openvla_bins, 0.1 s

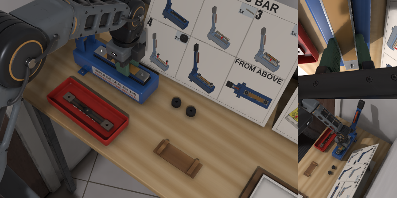R -57 -90 965, -2 58 82, 60 -65 47, 29. Camera 815, 2 -58 -81

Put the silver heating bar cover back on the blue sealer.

128 128 128 128 128 128 117
